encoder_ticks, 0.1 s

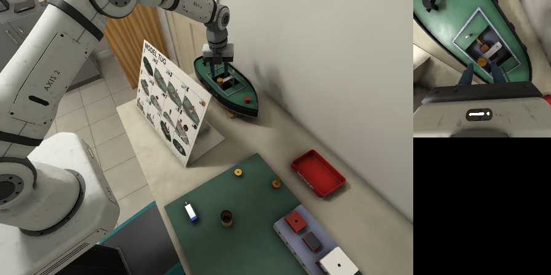R joints -14 59 68 0 53 149, 720 163 131, 0 0 -100, 71 -70 0, 40. Torso joints 604. Base. Camera 307 -386 675, 28 50 -82, 79 -60 -10
1890,2720,2823,2049,2649,3739,40,604,0,0,2048

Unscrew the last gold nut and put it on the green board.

1890,2737,2822,2049,2633,3739,40,604,0,0,2048
